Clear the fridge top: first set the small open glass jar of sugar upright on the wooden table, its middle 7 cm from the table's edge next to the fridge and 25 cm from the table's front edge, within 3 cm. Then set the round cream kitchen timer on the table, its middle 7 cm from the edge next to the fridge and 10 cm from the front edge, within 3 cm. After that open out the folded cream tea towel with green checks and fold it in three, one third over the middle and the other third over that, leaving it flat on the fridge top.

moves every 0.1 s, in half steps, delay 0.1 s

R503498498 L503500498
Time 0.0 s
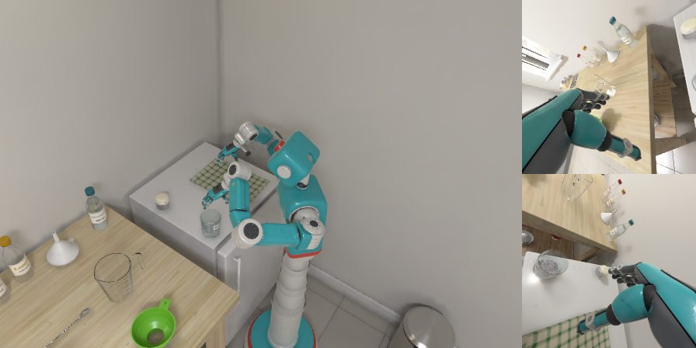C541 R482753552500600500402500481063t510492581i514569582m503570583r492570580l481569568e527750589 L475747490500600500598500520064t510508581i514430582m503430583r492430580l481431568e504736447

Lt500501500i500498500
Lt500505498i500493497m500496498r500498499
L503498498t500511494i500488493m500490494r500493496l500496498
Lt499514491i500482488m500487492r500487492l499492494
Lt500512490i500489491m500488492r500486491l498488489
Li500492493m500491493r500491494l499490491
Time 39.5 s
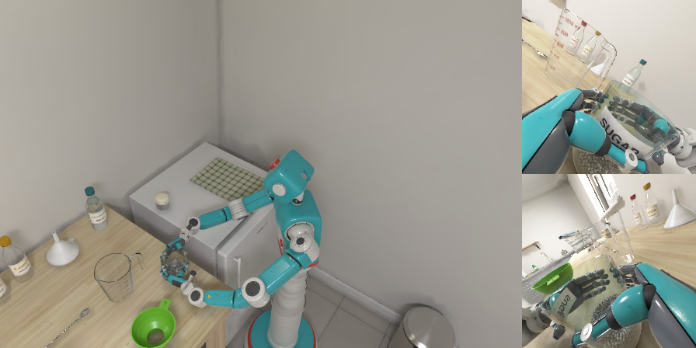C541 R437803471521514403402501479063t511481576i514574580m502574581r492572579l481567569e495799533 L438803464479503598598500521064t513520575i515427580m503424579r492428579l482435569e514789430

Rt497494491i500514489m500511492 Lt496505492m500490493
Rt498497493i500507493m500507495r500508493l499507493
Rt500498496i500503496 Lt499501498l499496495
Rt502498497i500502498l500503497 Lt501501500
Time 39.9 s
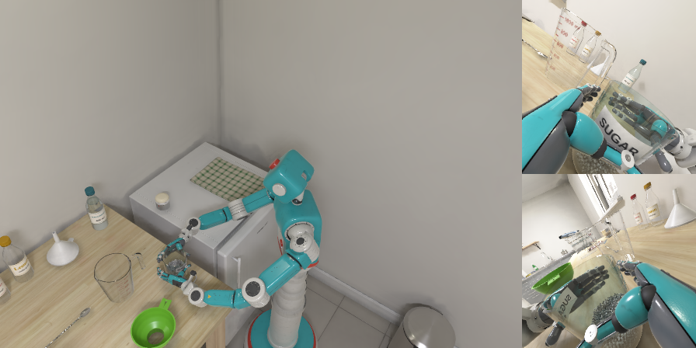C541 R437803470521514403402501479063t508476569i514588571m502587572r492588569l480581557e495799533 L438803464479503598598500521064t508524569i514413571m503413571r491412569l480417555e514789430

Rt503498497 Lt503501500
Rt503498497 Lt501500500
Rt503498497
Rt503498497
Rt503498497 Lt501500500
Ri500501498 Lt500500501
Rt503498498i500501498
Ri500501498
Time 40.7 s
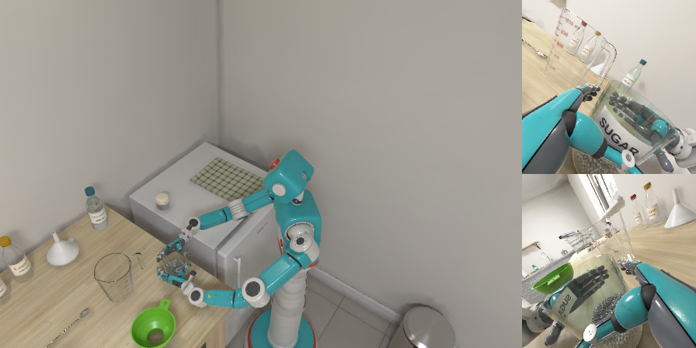C541 R437803470521514403402501479063t511475569i514588572m502588571r492588568l480582555e495799533 L438803464479503598598500521064t510525570i514413570m503412571r491412569l479416554e515789430

Ri500502497
Ri500502497
Ri500502497
Lt500500499
hold
hold
Ri500502498
Rt500498498
hold
Lt501500500
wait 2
Lt500500501
hold
Rt501498498
Lt499500500
hold
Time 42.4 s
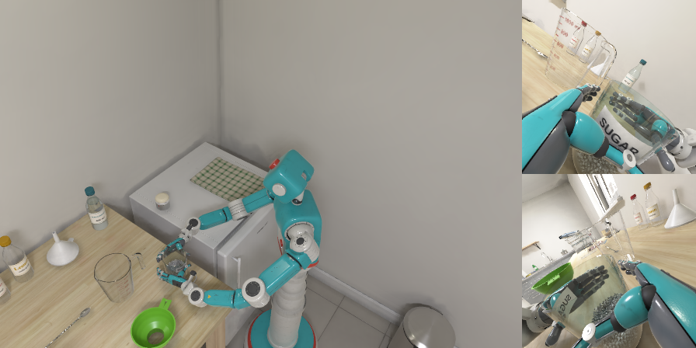C541 R437803470521514403402501479063t513475569i513588571m502588571r492588568l480582555e495799533 L438803464479503598598500521064t510525570i514413570m503412571r491412569l479416554e515789430

Rt501498498
Rt502498498i500501498
Ri500501498
Ri500501498
Ri500501498 Lt500500499
hold
hold
Lt501500500
Lt500500501
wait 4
Lt500500499
hold
hold
hold
R504496507 L506496498
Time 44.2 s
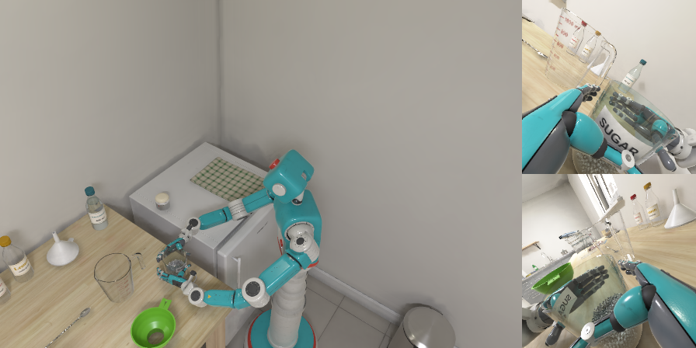C541 R437803470521514403402501479063t513475569i513589571m502588571r492588568l480582555e495799533 L438803464479503598598500521064t510525569i514413570m503412571r491412569l479416554e515789430

R501496516 L507494493
R496494531t498499499 L510488482
R495490548t497500500 L516482469500498500500
R495488563500504500500t497500501i500498500 L524474466499496498500
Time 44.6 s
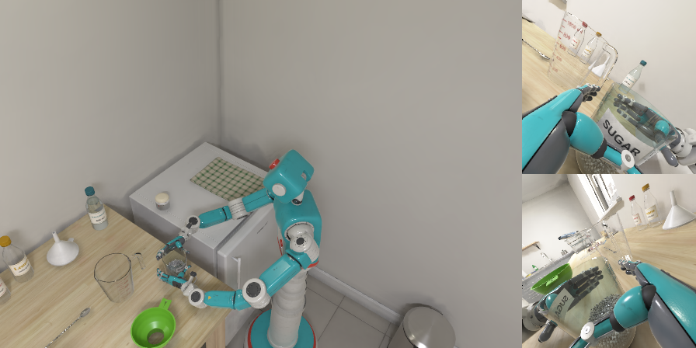C541 R436803475521514403402501479063t513475569i513589570m502588571r492588568l480582555e495799537 L439802461479503598598500521064t510525569i514413570m503412571r491412569l479416554e516787427

R494488573502508499500i500498500e500496549 L532464472498492497500
R498488579504516500500t499501501i500498500m500499500r500499501l500500499e507496564 L539454480495488496500
R502488586508526497500i501500499m500499501 L545446486495484496500
R508488587508532495500t499502502i501500499m500498502r500498502l500500501 L553446486494480494500
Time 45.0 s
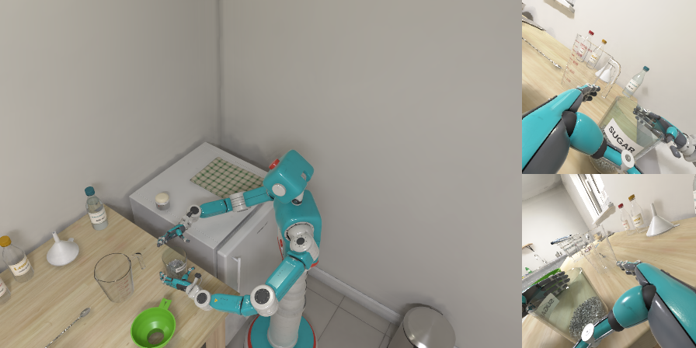C541 R434801490512516402401502488063t510475570i513585573m502587571r492587569l480582556e498798551 L445794455472506596596498528064t510525569i514413570m503412571r491412569l479416554e526781417

R507490586508536495500t500501501i501500498m500498501 L554452480493478493500
R506492584508536495500t500502502i500499499m500498502r500498502l500499501 L551464472493474493500
R505492582508536495500t500501501i500499499m500498501 L551478465492470491500
R506490584508536495500t500502501i500499500m500498501r500498501 L553486460491468489500e561482480
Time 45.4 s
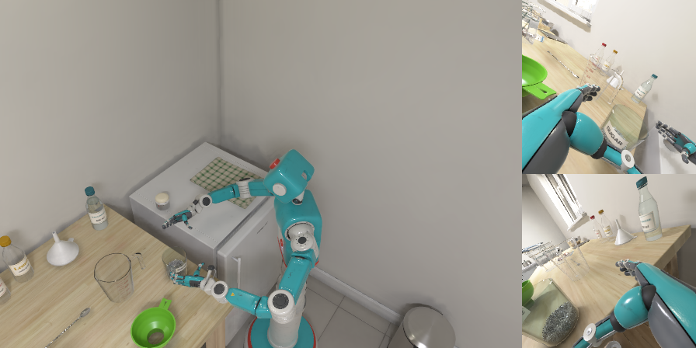C541 R435799508488523403401506514063t510477572i514584573m502585573r492585571l480581557e504793568 L455786449456513589589495545064t510525569i514413570m503412571r491412569l479416554e539774409

R506490584508536495500t500501501l500499501 L553488457490466488500
R504490585508538495500t500501501r500498501l501499502 L552490455488466489500
R504490585508538495500t500507504i500496502m500498501 L549490455488464489500
R503494583508538495500t500502501i500500501m500500501r500498501 L549490455490464488500
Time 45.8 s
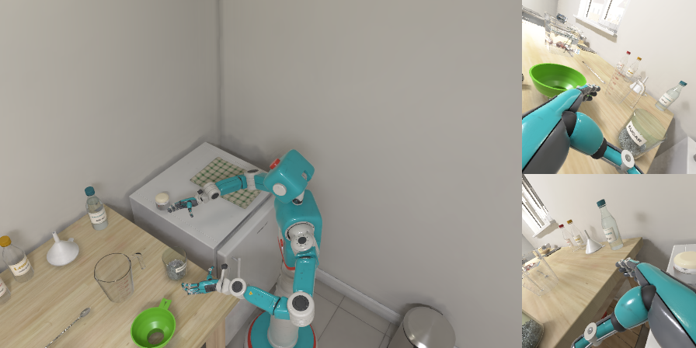C541 R435797526464530412409507540063t510479573i514583573m502584574r492583572l481580558e512792575 L465784439437524574574493566064t510525569i514413570m503412571r491412569l479416554e552770406

R500502578510538494500t500505503i500498502m500498501r500499501 L550492456490464488500
R491510572511538495500t500498499i500500501m500499501 L552492455488466489500
R485516566510538496500t500504502i500496502m500497501 L551492454488466489500
R481520564508538495500t500497499i500500499m500500501 L550492452488464489500
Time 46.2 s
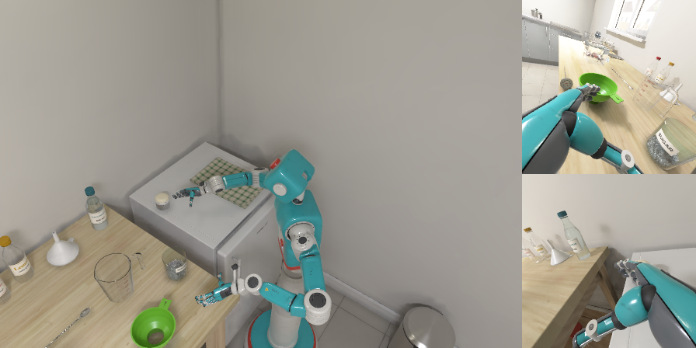C541 R433799543443537427423507564063t510482575i514581575m502582575r492582573l481579559e516794577 L475782428423536553554493584064t510525569i514413570m503412571r491412569l479416554e563766407

R480522562510538494500i500501499 L548490453489464490500
R478524563510538494500i500502499m500501500 L546488457489466490500
R478524563510538496500e485510481 L544490458491466489500
R480522562510536496500e483508480 L538492462492472491500
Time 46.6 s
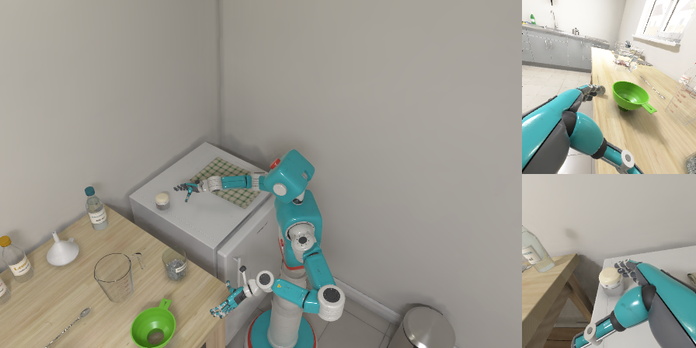C541 R428804557427544448444505583063t510481575i514582575m502582576r492582573l481579559e514797573 L485781418415545528530497595064t510525569i514413570m503412571r491412569l479416554e571763409

R481522559508534495500e479508478 L528494473493480493500
R484518550507530496500 L516498485495488496500
R491514534505522497500
R497508518503512498500
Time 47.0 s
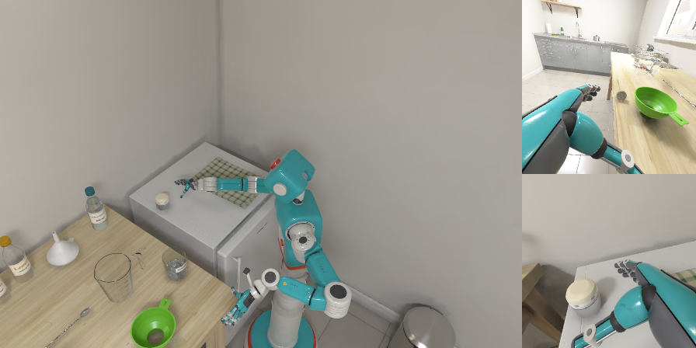C541 R424808569419549468464501593063t510480575i514581575m502582576r492582573l481579559e511798570 L489780412415550515517500599064t510525569i514413570m503412571r491412569l479416554e573762410

L503498501
hold
R502498499
hold
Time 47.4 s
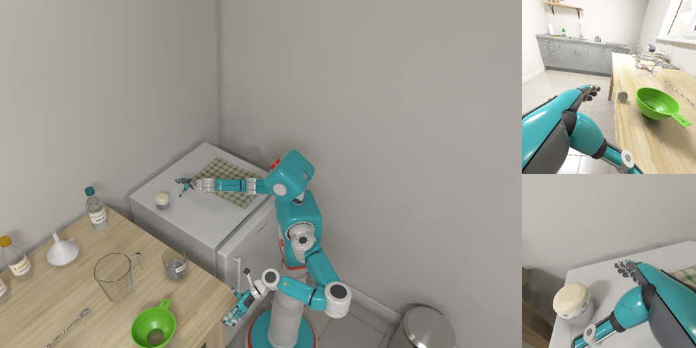C541 R423809570418550472468500595063t510480575i514581575m502582576r492582573l481579559e510798569 L489780412415550515517500599064t510525569i514413570m503412571r491412569l479416554e573762410

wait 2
R501498502 L501500502
hold
R501500502 L501500502
hold
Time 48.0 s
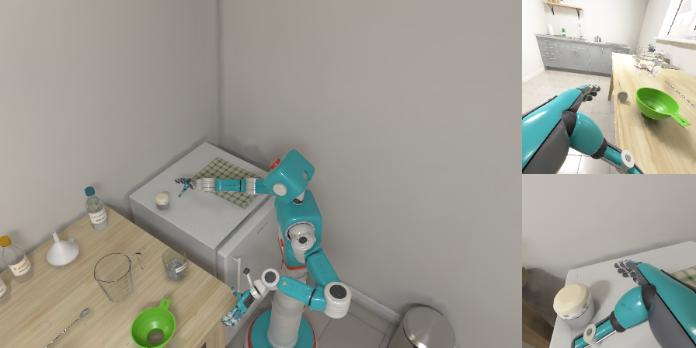C541 R423809570418550472467500595063t510480575i514581575m502582576r492582573l481579559e510798569 L489780413415550515517500599064t510525569i514413570m503412571r491412569l479416554e573762410

hold
hold
R504502500e499518487 L504502500
R503516498e496550464 L504516500e497512499
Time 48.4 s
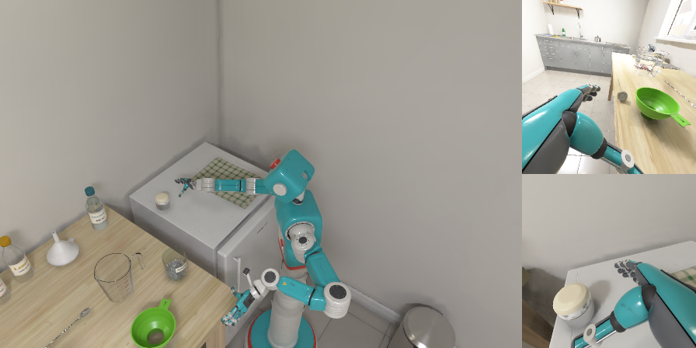C541 R423810570418550472467500595063t510480575i514581575m502582576r492582573l481579559e510800568 L489780413415550515517500599064t510525569i514413570m503412571r491412569l479416554e573762410

R503532498e494576445 L503532501e496520500
R503540501e489580438 L503542501502500499500e494526502
R503536501e486570440 L502536499e497526502
R503522501e485548443 L503522501e497510502
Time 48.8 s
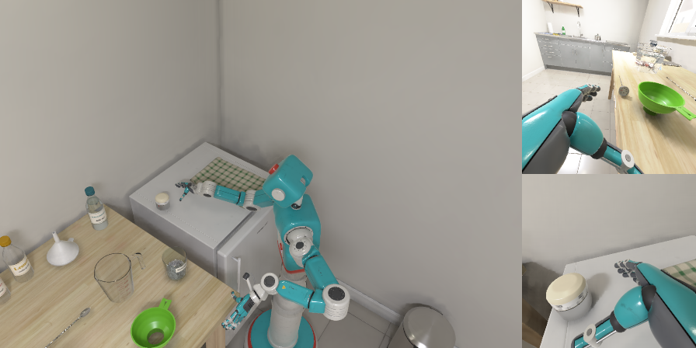C541 R423817570418550471467501595063t510480575i514581575m502582576r492582573l481579559e508815557 L489788412415550515517499599064t510525569i514413570m503412571r491412569l479416554e573767410

Re487522456 Le496496500
hold
hold
hold
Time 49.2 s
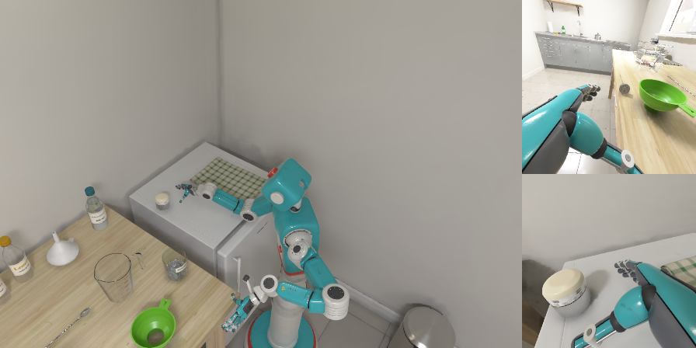C541 R423818570418550472467500595063t510480575i514581575m502582576r492582573l481579559e507818551 L489789412415550515517499598064t510525569i514413570m503412571r491412569l479416554e573766411

hold
R494506499
R483512496
R470518490501502502500
R461522487
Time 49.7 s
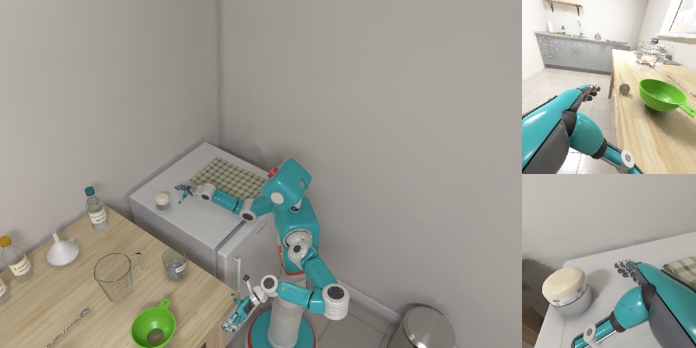C541 R420820569418550472468500595063t510480575i514581575m502582576r492582573l481579559e504817550 L489789412415550515517499598064t510525569i514413570m503412571r491412569l479416554e573766411

R457520485
R458516486
R462510489 L503498501
R468506490
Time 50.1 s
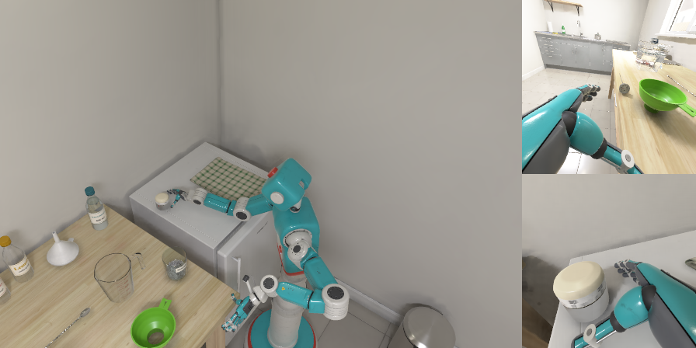C541 R411825566418550473468500595063t510480575i514581575m502582576r492582573l481579559e496809546 L489789412415550515517499598064t510525569i514413570m503412571r491412569l479416554e573766411

R477504491
R487502491
R495500496
hold
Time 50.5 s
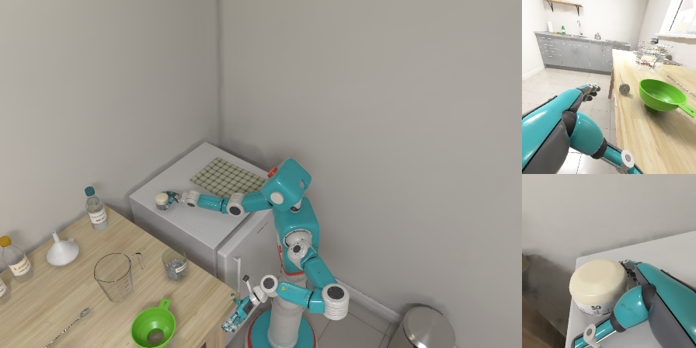C541 R405826564418550473468500595063t510480575i514581575m502582576r492582573l481579559e492803545 L489789412415550515517499598064t510525569i514413570m503412571r491412569l479416554e573766411

hold
Rt500503502i500494504m500494504r500494504l501495505
Rt500512506i500488507m500488507r500488507l501490508
Rt500507504i500497501m500498500r500494504l500495505
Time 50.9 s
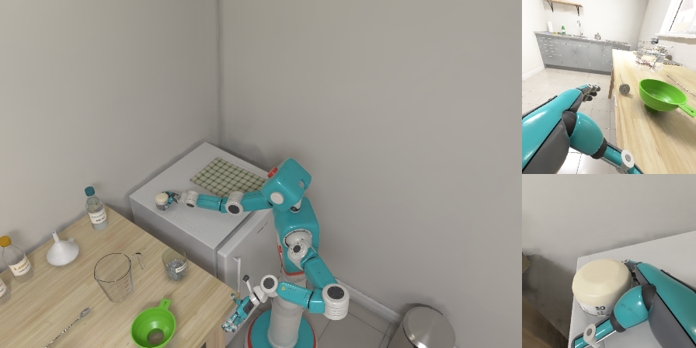C541 R405826564418550473468500595063t510482576i514579577m502579578r492579575l481577561e491802545 L489789412415550515517499598064t510525569i514413570m503412571r491412569l479416554e573766411

Rt500500499i500497502m500496502r500497502l500498502
Rt500504502i500497502m500496502r500497502l500497502
Rt500503501i500495502m500496502
Rt500512503i500490503m500495501
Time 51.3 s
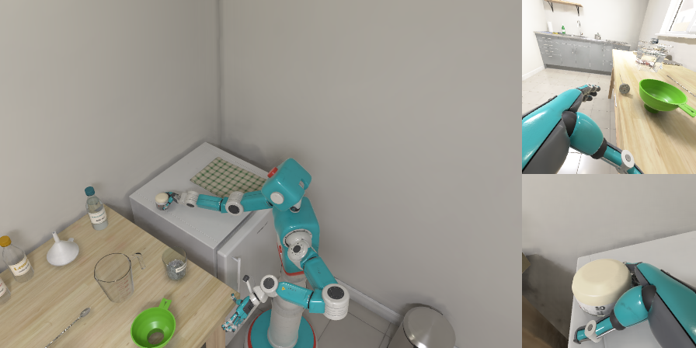C541 R405826564418550473468500595063t510488579i514573581m502572581r492572579l482571566e491802545 L489789412415550515517499598064t510525569i514413570m503412571r491412569l479416554e573766411

Rt501500500i500499500m500499501
Rt500507502i500498501m500499501
Rt500510503i500496502m500498501r500495500l500496502
Rt500512503m500497500
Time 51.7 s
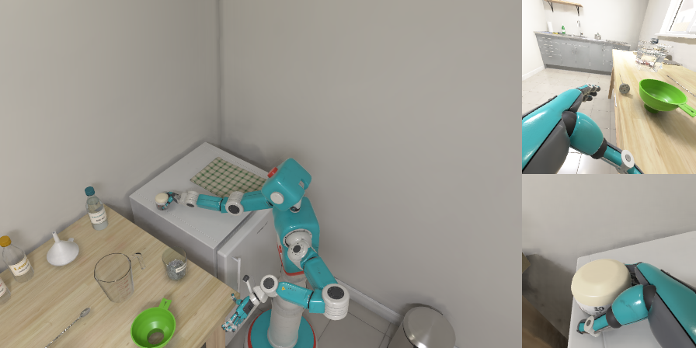C541 R405826564418550473468500595063t510495582i514569582m503570583r492569580l482568568e491802545 L489789412415550515517499598064t510525569i514413570m503412571r491412569l479416554e573766411

Rt500511502i500493502m500496500r500495500l500496502
Rt500513502i499489502m500495500r500496500l500497502
Rt500514502i499488503r500496500
Rt500517502i499488502m500495501r500496500l500497501
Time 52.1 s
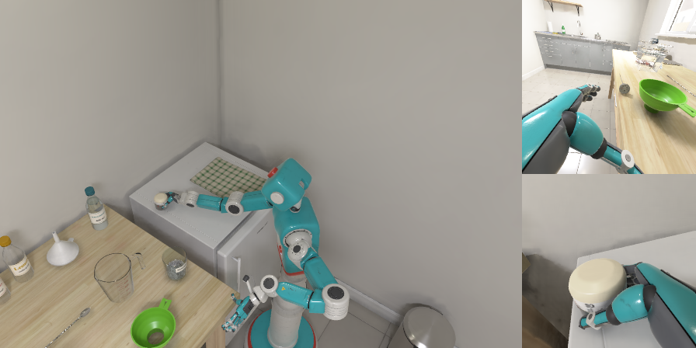C541 R405826564418550473468500595060t510496582i514567583m503566582r492564580l482564570e491802545 L489789412415550515517499598064t510525569i514413570m503412571r491412569l479416554e573766411

Rt501519502i500488502r500497500l500498501
Rt501521501i500486502
Rt501523501m500495500r500497500
R506498501
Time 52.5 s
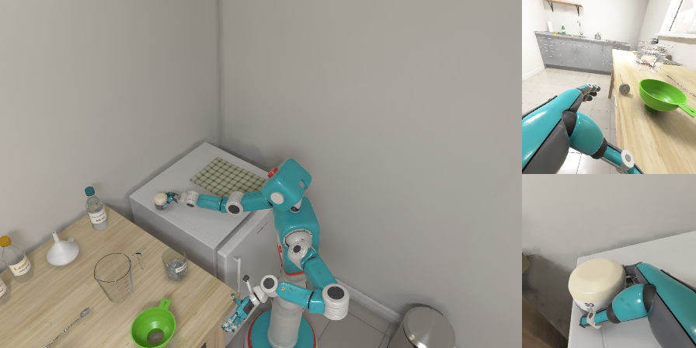C541 R405826564418550473468500595058t510498583i514565583m503566583r492564580l482562571e491802545 L489789412415550515517499598064t510525569i514413570m503412571r491412569l479416554e573766411

Rm500493500r500495501
hold
hold
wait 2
R508498502
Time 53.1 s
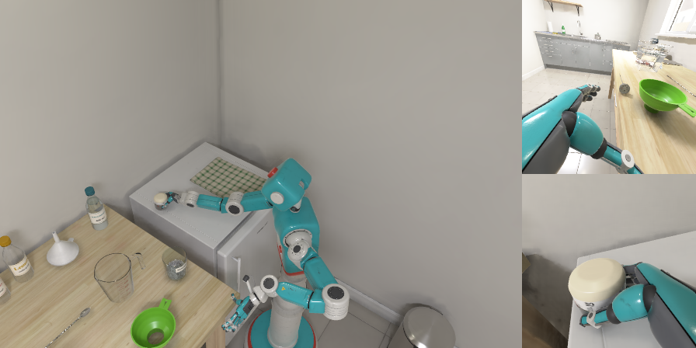C541 R405826564418550473468500595057t510498583i514565583m503566583r492564580l482562571e492803545 L489789412415550515517499598064t510525569i514413570m503412571r491412569l479416554e573766411

hold
hold
hold
R507492500e498492497 L503494501
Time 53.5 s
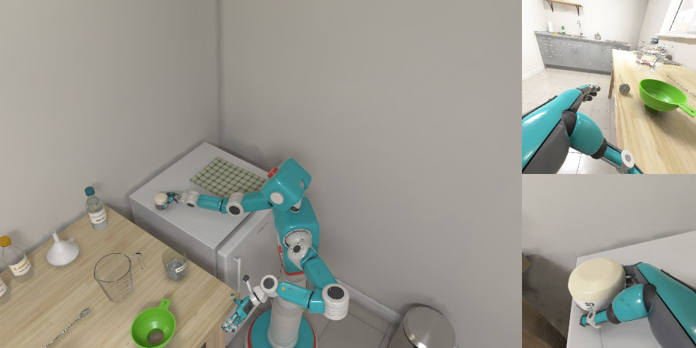C541 R406826564418550473468500595057t510498583i514565583m503565583r492564580l482562571e492804545 L489789412415550515517499598064t510525569i514413570m503412571r491412569l479416554e573766411

R507478500e497476492 L503480501e495486496
R506462501e496456490 L504466502498500501500e495472496
R506454501e496446493 L504458502e495464496
R507458500t500520501e495446496 L503462501e492466495
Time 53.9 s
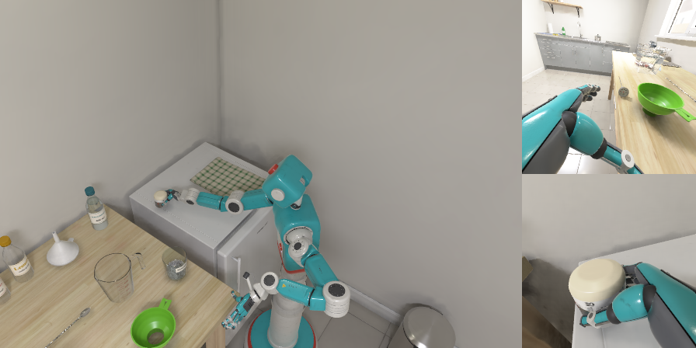C541 R406820564418550473468500595057t510498583i514565583m502565583r492564580l482562571e492797543 L489783413415550515517500598064t510525569i514413570m503412571r491412569l479416554e573760411

R507472500e496458498 L502474499e492478495
Re496478498
hold
R504496500500500500500
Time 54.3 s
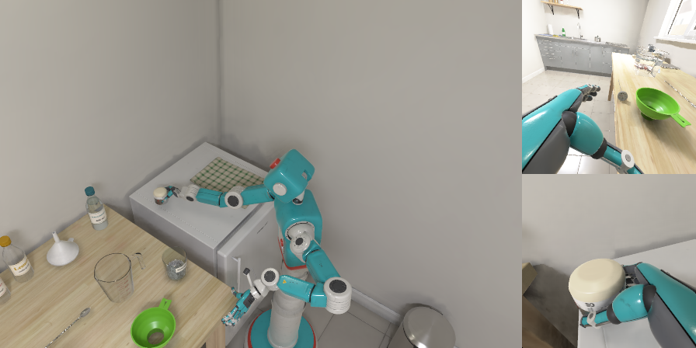C541 R406817564418550473468500595058t509498583i514565583m502565583r492564580l482562571e491791543 L489780412415550515517500598064t510525569i514413570m503412571r491412569l479416554e573757410

R506496501
hold
R507496500
R514492491500496500500
R523488481500492500500
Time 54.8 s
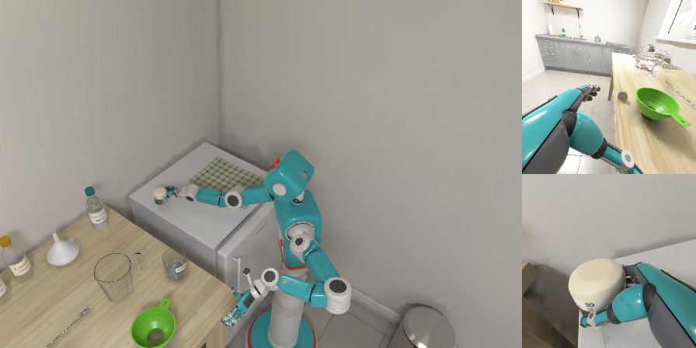C541 R406817564418550472468500595058t509498583i514565583m502565583r492564580l482562571e492793542 L489780412415550515517500598064t510525569i514413570m503412571r491412569l479416554e573757411

R539482461500484500500 L503500501
R550474445500478500500e547566477
R558468430501474502500e552560496
R562468426501470502500e553550516
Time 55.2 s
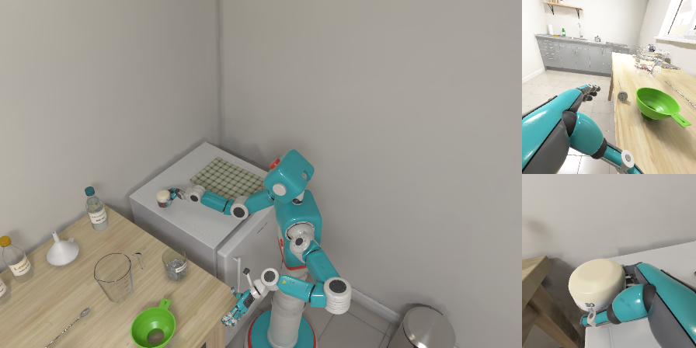C541 R414813554422551463457500590058t509498583i514565583m502565583r492564581l482562571e502807538 L489780412415550515517500598064t510525569i514413570m503412571r491412569l479416554e573757411

R565468426498470501500e548536531
R563470427497470499500e541526531
R562472426500470500500e534520516
R562476423500470500500e528518503
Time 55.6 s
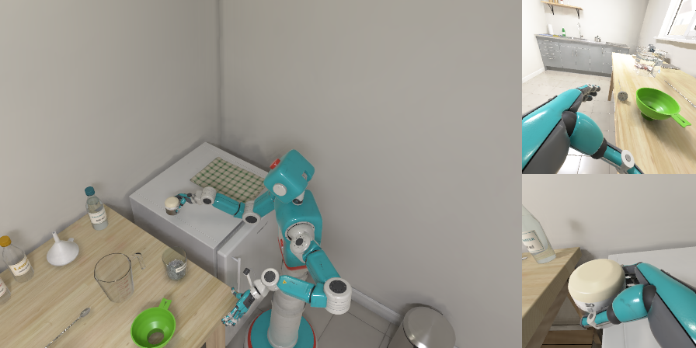C541 R427807538432550447438500579058t509497583i514565583m502565583r492563581l482562571e512813543 L489780412415550515517500598064t510525569i514413570m503412571r491412569l479416554e573757410

R559480420498470501500e525514506
R556486417498468501500t502520501i499489501m500495500r501496501e520508509
R559490413500468500500e518508498
R560490412500470500500e514508496
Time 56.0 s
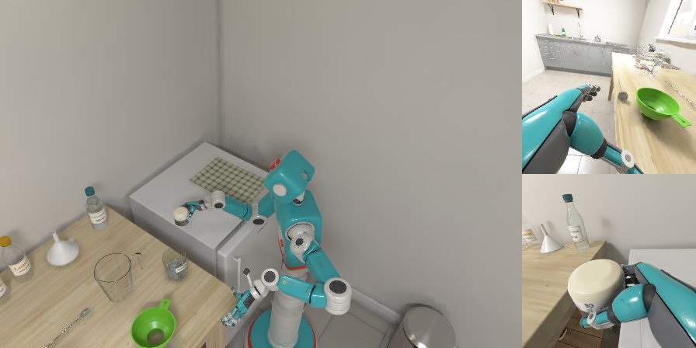C541 R440803520446550433422500563058t509498583i514565583m502565583r492563581l482562571e517816543 L489780412415550515517500598064t510525569i514413570m503412571r491412569l479416554e573757410

R559492410500470500500e508504502
R559494413500468500500m500494500r501497500e506504494
R560494415498468501500e502502492
R559494413498470501500e495500492
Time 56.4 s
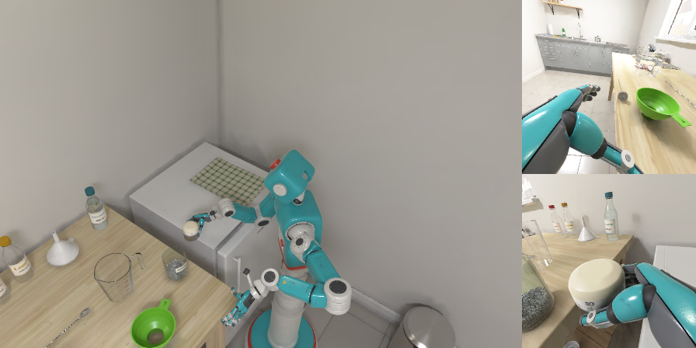C541 R452802500462551422410500543057t510498583i513565583m502565583r492563581l482562571e519817542 L489780412415550515517500598064t510525569i514413570m503412571r491412569l479416554e573757410

R556492413498472501500e485496488
R550492411500472500500e479492482
R539498409500476500500e469486477
R528504406500482500500e461480475
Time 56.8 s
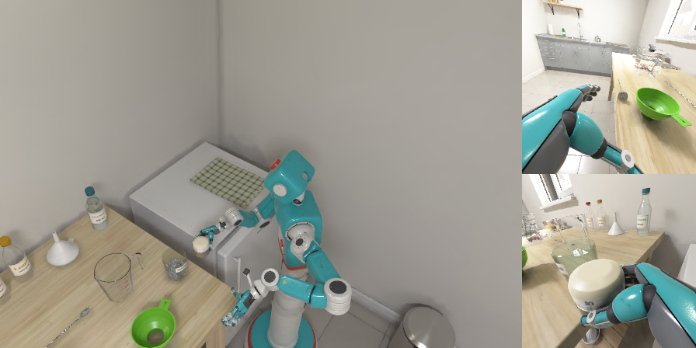C541 R464802481480550416403500524057t510498583i513565583m502565583r492563581l482562571e515816538 L489780412415550515517500599064t510525569i514413570m503412571r491412569l479416554e573757410

R521508406500486500500e455474469
R516508405498486501500e457470461 L502498503
R513510412498488501500e469476451
R512514422498490501500t500518501r501496501
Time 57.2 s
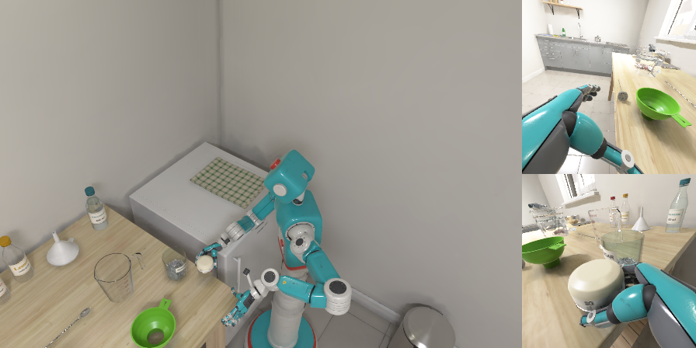C541 R469804460489550414401500512057t510498583i513565583m502565583r492563581l482562571e508811530 L489780412415550515517500599064t510525569i514413570m503412571r491412569l479416554e573757410

R510522444501492502500
R507528467501494502500
R506530487r500498500
R503526498
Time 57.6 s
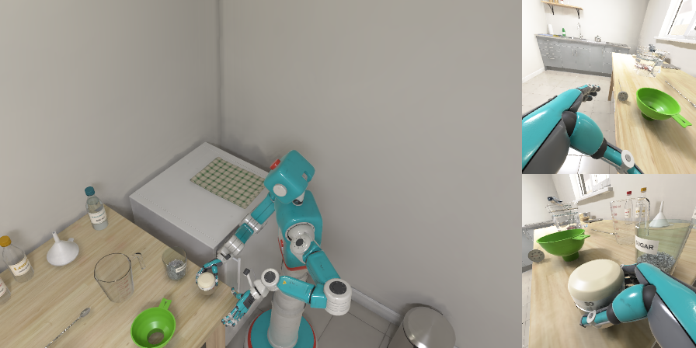C541 R471809449494551414400500507057t510498583i513565583m502565583r492563581l482562571e509811525 L489780412415550515517500599064t510525569i514413570m503412571r491412569l479416554e573757410

R502516503
R502508503
R501504502
hold
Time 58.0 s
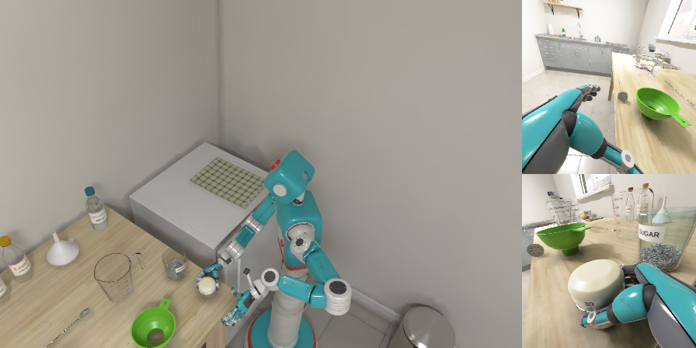C541 R471812449494550414400500507057t509498583i513565583m502565583r492564581l482562571e510812525 L489780412415550515517500598064t510525569i514413570m503412571r491412569l479416554e573757410

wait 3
Ri500489502r500496501
hold
Rt500515501i500491501m500495500r500497500
Rt500506501i500496501m500498500r500499500
Rt500499500i500501500m500501500r500501500l500501500
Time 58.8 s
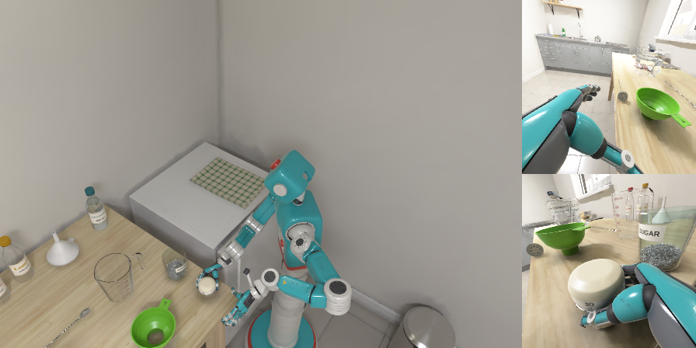C541 R471813449494551414400500507058t509497583i514565583m502565583r492563581l482562571e510812525 L489780412415550515517500598064t510525569i514413570m503412571r491412569l479416554e573757410

Rt500498500i500503500m500503500r500503500l500502499
hold
Rl500502499
R502498503t501499499i499502499m500505498r500505498l499506497
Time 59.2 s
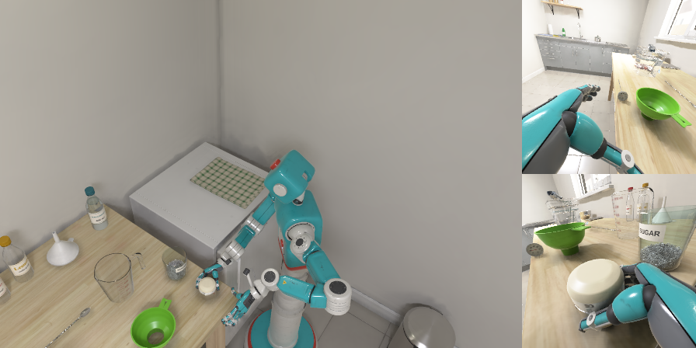C541 R471813449494551414400500507063t509494582i514569582m502568583r492566581l482562571e510812525 L489780412415550515517500598064t510525569i514413570m503412571r491412569l479416554e573757410

R502496511t501489494i500512492m500511494r500509496l500514491 L502498503
R504492521t502489495i500507495m500504498r500505498l500508495 L500498504500502500500
R504484540t500489495i500510493m500509495r500509495l499511491 L494498513494508499500
R506478558t500494497i500505497r500508495e492500548 L487496520490514499500
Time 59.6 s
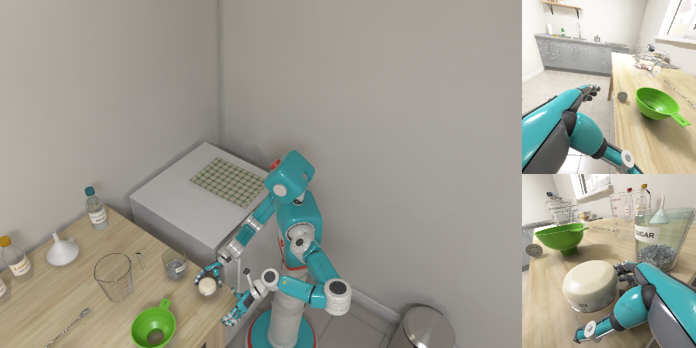C541 R471811453494550414400500507063t510484577i514578577m502576579r492574578l482572565e510813528 L489780413415551516520501598064t510525569i514413570m503412571r491412569l479416554e572758410

R504476573503500498500i500503499e487496562 L480492529485522498500
R501478584508498497500t500499499i500499501m500501499r500503498l500502498 L477492536482528497500
R498480594514496496500l500502498 L475494539480532498500
R498482601520496494500t500501500i500498501r500499501l500501499 L472494539480532498500
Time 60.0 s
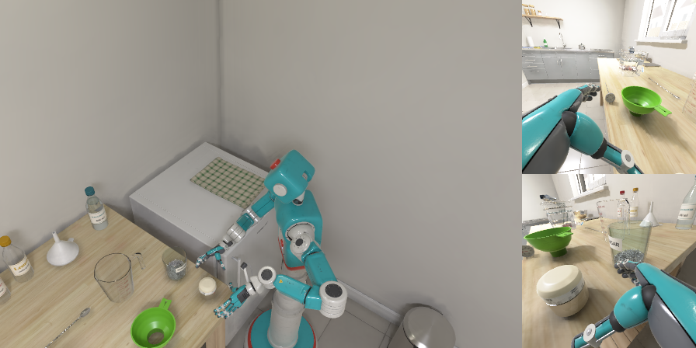C541 R471807470496555417400501506063t510481575i514580576m502581576r492581574l482577561e508811543 L484779420420554525538513592064t510525569i514413570m503412571r491412569l479416554e568760409

R495484605522494493500 L471494540479532497500
R493484609523494492500t500502501l500499500e489450592 L472492539479530497500
R493486609523494492500t500505503i500497502m500499501 L473492540479530497500
R494486606523494492500t500501501i500499501m500498502r500499501 L473492540480532498500
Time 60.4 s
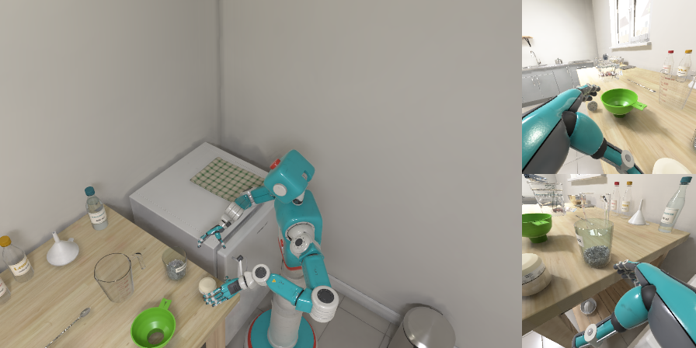C541 R470804492502569427400506503063t510483576i513579577m502580577r492580575l482576562e507802562 L477778428428561534558525578064t510525569i514413570m503412571r491412569l479416554e561764407

R494486606523494492500t500502501i500498501m500499500 L473492540480532498500
R494486606526496493500t500508503i500495502m500497501r500498502l499500500 L472492539479532497500
R499490607526496493500t500501500i500499500m500499500r500498501 L471492540479532497500
R506496607526498496500t500503501i500497501m500498501r500497502l500499501 L472494539479530497500
